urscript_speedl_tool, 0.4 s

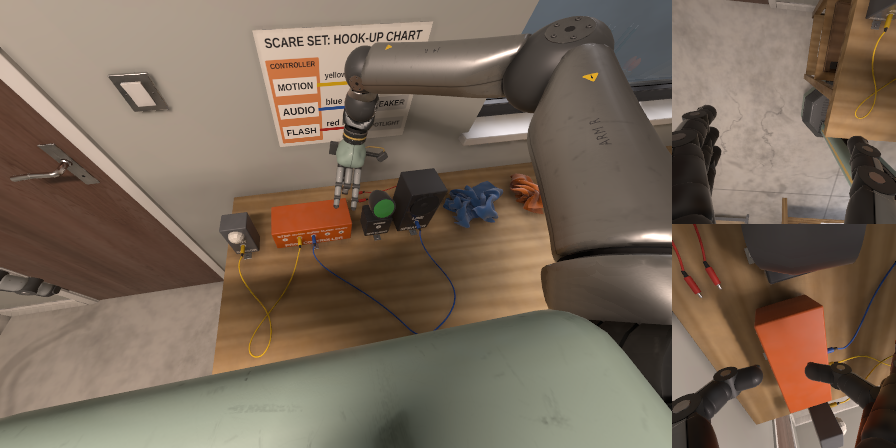R 24 487 477, -15 98 -15, -1 -15 -99, 37, tips 0 -28 129, 23 102 129, 0 27 131, -23 101 131. L -504 326 97, 0 100 0, 99 0 17, 126, tips 0 76 145, 23 -74 147, 0 -74 147, -23 -74 147. Base. Head -10 55. Camera 663, 0 82 57, 100 0 0

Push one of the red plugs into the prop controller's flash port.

speedl(in_tool([0.045, -0.046, -0.027, -0.04, 0.18, -0.71]), a=5) # right
rq_move(178) # right
set_thumb([0.000, 0.000, 0.000]) # right
set_index([0.000, 0.000, 0.000]) # right
set_middle([0.000, 0.000, 0.000]) # right
set_ring([0.000, 0.000, 0.000]) # right
speedl(in_tool([0.000, 0.000, 0.000, 0.00, 0.00, 0.00]), a=5) # left
rq_move(0) # left
set_thumb([0.000, 0.000, 0.000]) # left
set_index([0.000, 0.000, 0.000]) # left
set_middle([0.000, 0.000, 0.000]) # left
set_ring([0.000, 0.000, 0.000]) # left
set_base([0.000, 0.000, 0.000])
set_head([0.00, 0.00])
